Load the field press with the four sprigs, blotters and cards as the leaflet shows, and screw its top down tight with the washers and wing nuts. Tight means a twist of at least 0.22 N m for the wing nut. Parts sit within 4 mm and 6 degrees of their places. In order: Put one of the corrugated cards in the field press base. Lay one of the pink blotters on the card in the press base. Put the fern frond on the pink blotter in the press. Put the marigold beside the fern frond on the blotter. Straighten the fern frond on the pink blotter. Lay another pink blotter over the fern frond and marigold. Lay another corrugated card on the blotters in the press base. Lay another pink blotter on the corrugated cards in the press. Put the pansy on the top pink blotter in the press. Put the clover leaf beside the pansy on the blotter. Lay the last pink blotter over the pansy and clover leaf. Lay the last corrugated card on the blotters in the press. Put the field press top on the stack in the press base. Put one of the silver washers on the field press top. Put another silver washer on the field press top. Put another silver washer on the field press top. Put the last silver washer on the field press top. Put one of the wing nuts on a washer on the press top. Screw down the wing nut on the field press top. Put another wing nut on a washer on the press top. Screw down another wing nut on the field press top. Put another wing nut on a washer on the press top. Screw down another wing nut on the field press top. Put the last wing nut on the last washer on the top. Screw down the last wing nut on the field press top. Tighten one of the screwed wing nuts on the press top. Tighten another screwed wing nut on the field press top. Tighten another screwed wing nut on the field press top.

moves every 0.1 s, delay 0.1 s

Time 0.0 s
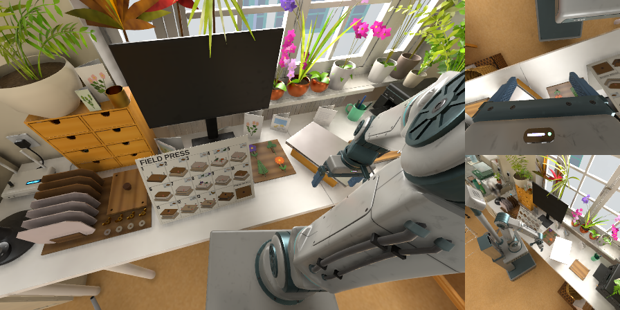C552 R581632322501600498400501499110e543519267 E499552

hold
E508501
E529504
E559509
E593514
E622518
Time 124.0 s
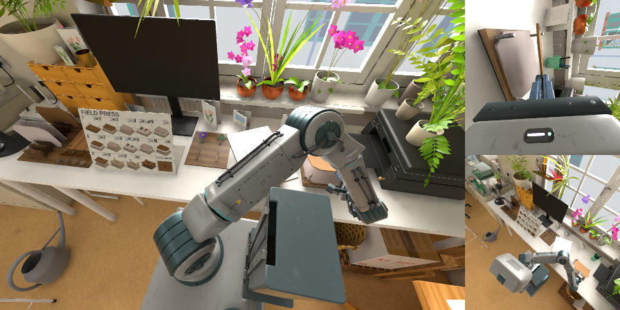C553 R608660352509545589506411544003e544571322 E420553

hold
hold
hold
R500508504
R500515508
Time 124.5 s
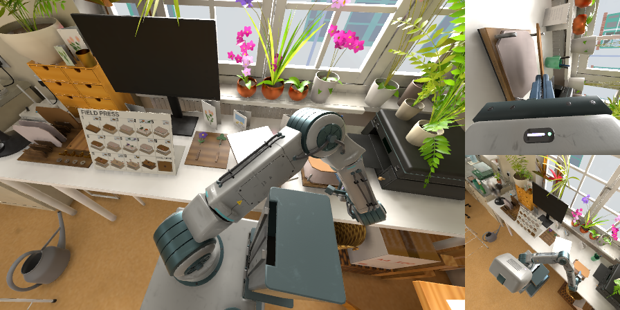C553 R608660352510544589506410544003e545572322 E420553

R501518510
R501515510
R501510509e501510506
R501506508e500508506
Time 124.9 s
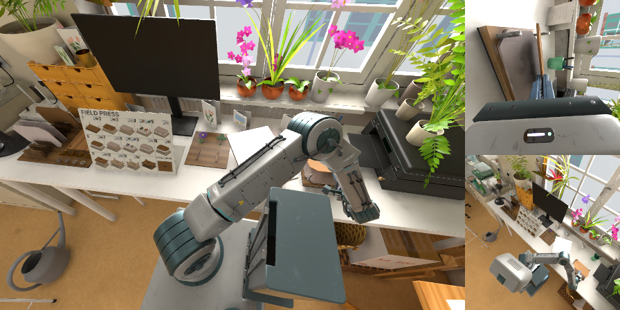C553 R608666356510544589506410544003e546577323 E420553

R501503505
hold
hold
hold
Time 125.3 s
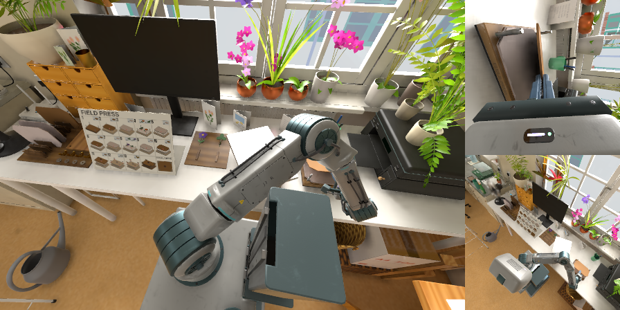C553 R609668357510544589505410544003e546579325 E420553

R499500503500500500537
hold
hold
hold
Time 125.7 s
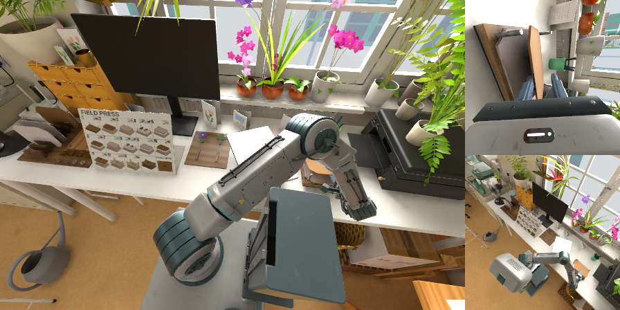C553 R609668358510544589505410544040e546579325 E420553

R500499499500500500535
hold
hold
hold
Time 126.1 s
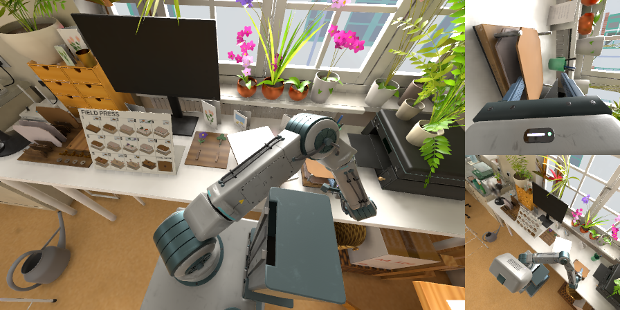C553 R609668358510544589505410544075e546579325 E420553

R500500500500500500535
hold
hold
hold
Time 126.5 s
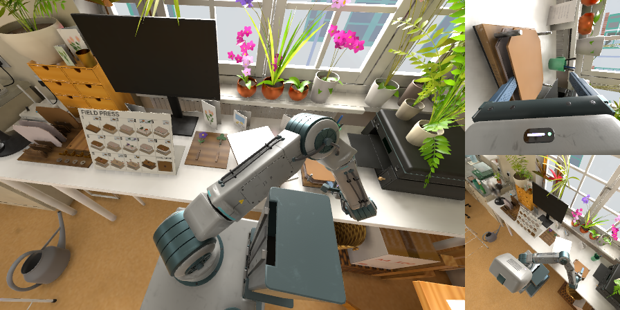C553 R609668358510544589505410544110e546579325 E420553

R500501497
R499503493
R499500488499500501500
R498493485496500501500
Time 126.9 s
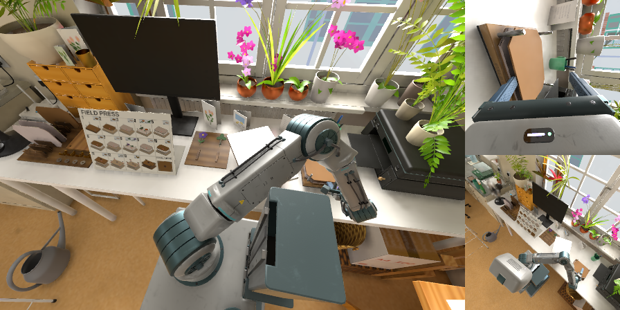C553 R608668356509544589505410544110e546579325 E420553

R498481487488500501500
R499469492479500503500
R500461496473500504500
R500460497471500503500
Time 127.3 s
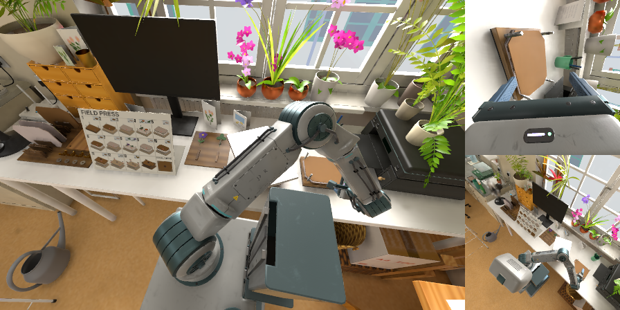C553 R608657351507566575509425566110e537566328 E420553

R500465497474500502500
R500473498481500502500e477490514
R500484499489500502500
R500494500495500501500
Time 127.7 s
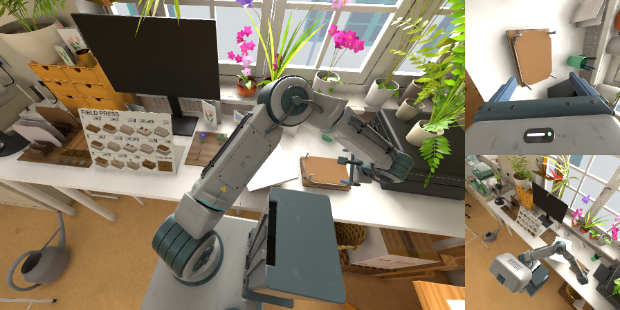C553 R608646350506584554511445583110e528561332 E420553

hold
R500500500
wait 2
B502500500
B508500500
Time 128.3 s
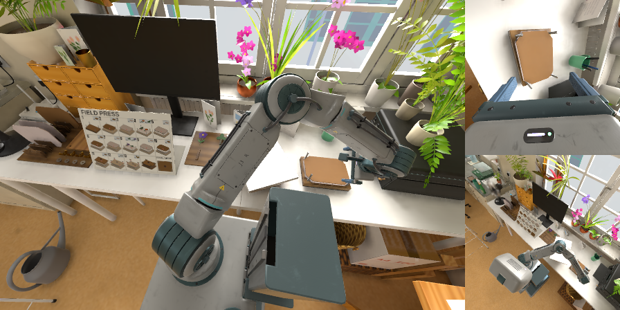C553 R608645350505585552511448584110e526561333 E420553

B517500500
B527500500
B536500500
B545500500
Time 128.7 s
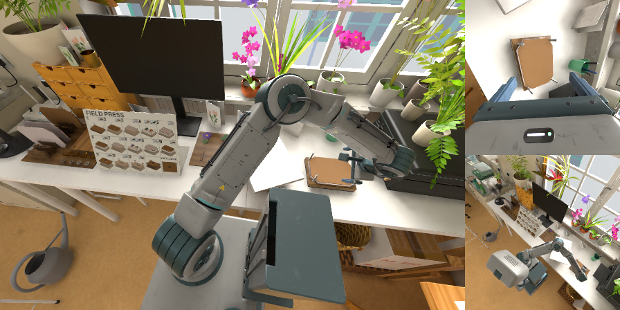C553 R608645351505585552511447584110e528561333 E420553

B552500501
B558500501
B564500501
B568500500
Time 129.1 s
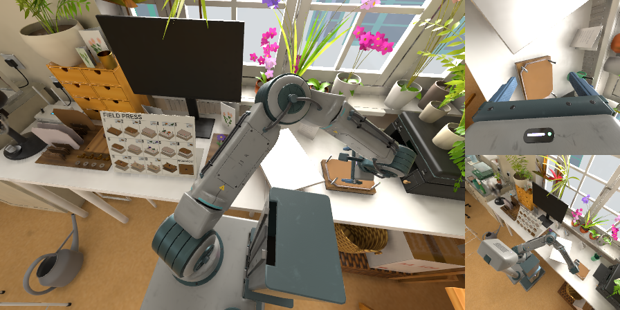C553 R608645351505585552511447584110e529561333 E420553

B571500500
B573500500
B573500500
B572500500
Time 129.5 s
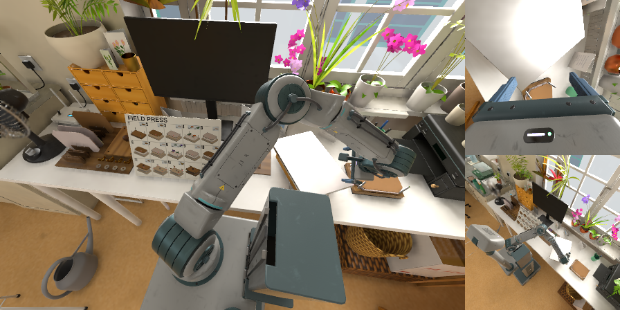C553 R608645351505585552511447584110e530561333 E420553

B570500500
B568500500
B563500500
B557500500
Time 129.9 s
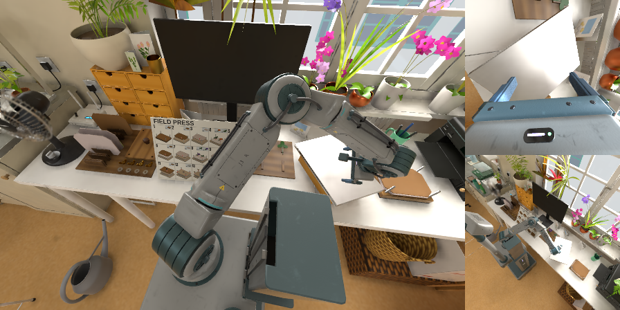C553 R608645350505585552511447584110e530561333 E420553

B550500500
B543500500
B534500500
B525500501
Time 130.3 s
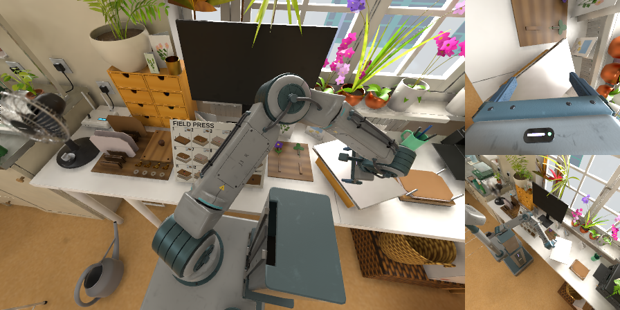C553 R608645350505585552511447584110e528561333 E420553

B516500500
hold
hold
hold
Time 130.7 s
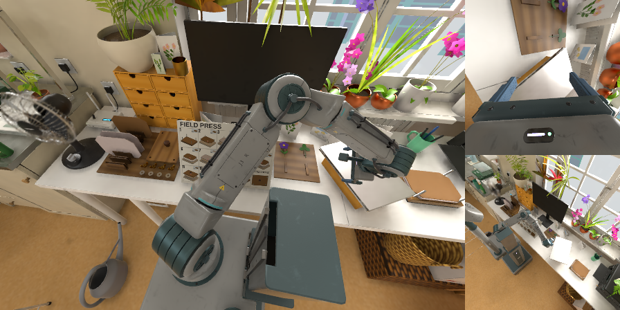C553 R608645350505585552511447584110e526561333 E420553

hold
hold
hold
R491493504499495497460
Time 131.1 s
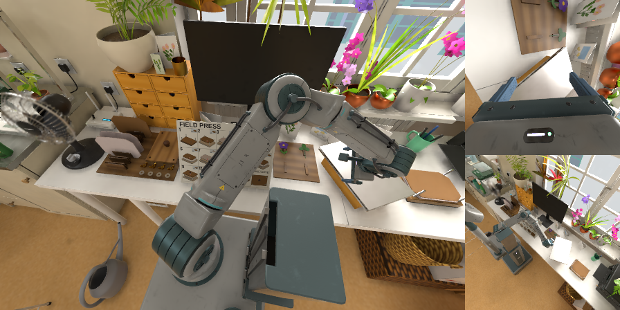C553 R608645351505585552511447584110e526561333 E420553

R479485509497489494460
R463476516495483490460
R453471520493477488460
R446467522493474486465e444466500
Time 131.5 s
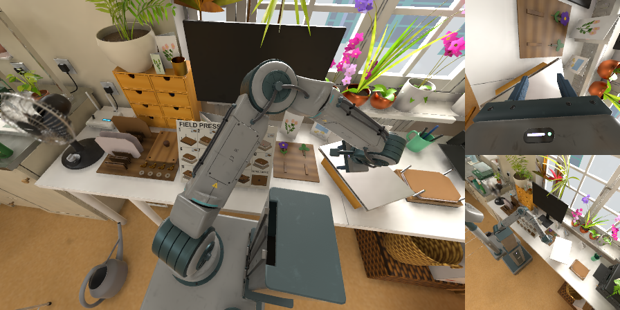C553 R597639355505587549490452587044e518554334 E420553

R445466522492473486500
R442468523492473487500
R440471523492472488500
R438475522493473489500e447475478
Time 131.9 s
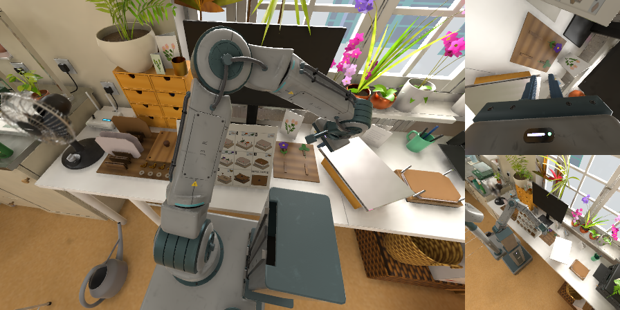C553 R574626364505591541449467579024e494540332 E420553

R438477521493474490500e451478475
R436479521493474491500e455480472
R435480520494474491500e460483469
R435483520494475492500
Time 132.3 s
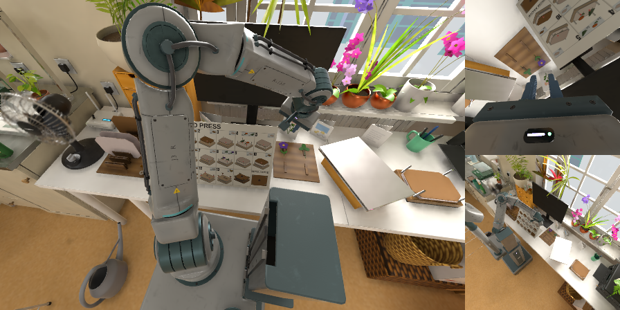C553 R548616372504594534419483556024e473530321 E420553

R436486519494477493500
R435489519494477493500
R433492518495478494500e474495477
R431494516495479495500e474498481
